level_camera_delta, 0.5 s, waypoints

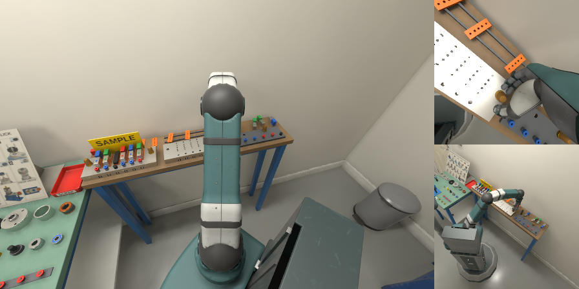R 12 535 634, 15 80 -58, -19 60 77, 37, tips 15 21 124, 24 73 125, 7 73 125. Base. Head -53 44. Camera 600, 0 69 72, 100 0 0

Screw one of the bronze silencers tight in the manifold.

R498500498500405500499t500500500i500501500m500501500 B500500500
